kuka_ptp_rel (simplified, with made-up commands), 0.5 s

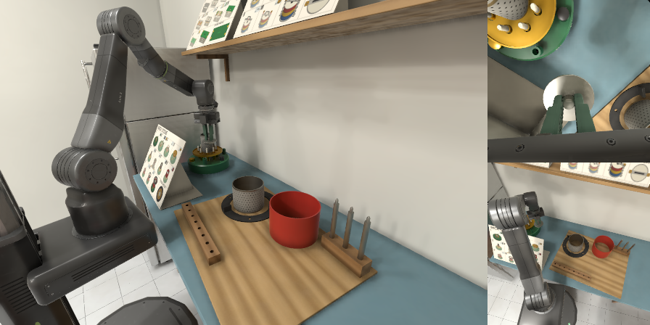R joints -21 38 78 0 65 -8, 576 128 226, 0 0 -100, 49 -87 0, 15. Torso joints 500. Base. Camera -14 -732 520, 63 67 -39, 72 -70 -4

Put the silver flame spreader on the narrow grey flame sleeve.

PTP_REL {A1 -6.99, A2 9.72, A3 -19.52, A4 -0.02, A5 9.77, A6 7.01}
GRIP(9.3)
